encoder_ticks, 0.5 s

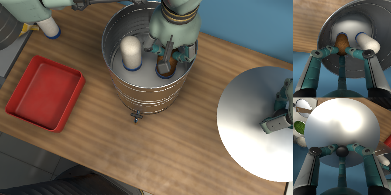R joints 102 36 -88 82 -125 125 93, 561 -232 364, 0 0 -100, 0 100 0, 22, tips 0 -20 146, 17 12 146, -14 9 146. L joints 94 5 -90 58 -125 113 154, 603 12 281, 0 0 -100, -74 67 0, 21, tips 0 18 145, 16 -10 145, -16 -9 146. Torso joints 439. Camera 368 -74 797, 21 13 -97, 54 -84 1
3211,2461,1044,2981,624,3466,3107,22,0,-20,146,17,12,146,-14,9,146,3114,2103,1028,2711,630,3331,3803,21,0,18,145,16,-10,145,-16,-9,146,439

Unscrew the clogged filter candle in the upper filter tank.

3212,2461,1044,2982,624,3466,3106,7,-2,-1,137,-11,-3,127,12,-2,130,3138,2102,1001,2707,669,3320,3565,35,0,25,147,22,-12,146,-22,-12,147,439
